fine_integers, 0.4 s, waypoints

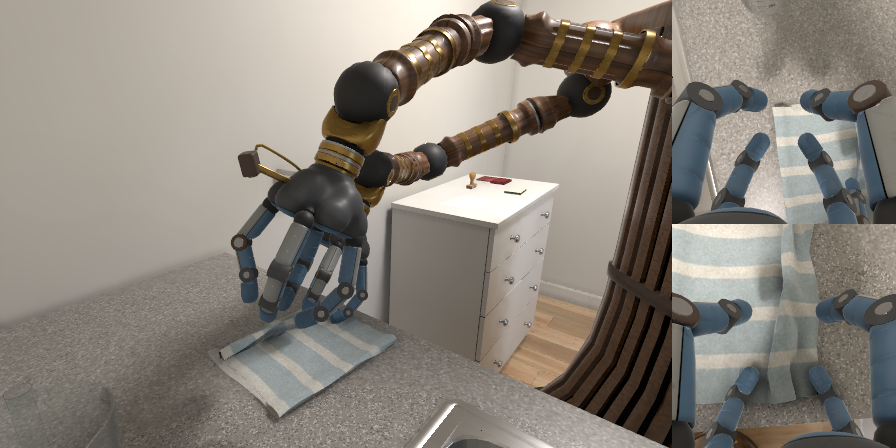R 842 200 952, 47 40 -79, 4 -90 -43, 92, tips 0 -56 179, 56 0 179, 0 56 179, -56 1 179. L 873 407 1071, 42 26 -87, 90 -27 36, 52, tips 0 36 179, 36 0 179, 0 -36 179, -36 0 179. Camera 816 843 1318, -4 -95 -32, -100 5 -2
84203,19959,95198,-26106,969,-6650,9165,0,-5572,17895,5570,-26,17890,-10,5553,17901,-5581,59,17853,87260,40724,107073,23212,18646,7900,5232,0,3597,17871,3617,1,17862,27,-3595,17897,-3614,1,17893

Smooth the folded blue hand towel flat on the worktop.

84147,20512,95303,-26083,977,-6643,10880,0,-6170,17897,6142,-26,17891,-230,6715,17870,-6622,77,17844,87269,40731,107067,23212,18648,7897,5271,0,3604,17870,3570,1,17889,27,-3571,17860,-3591,1,17877
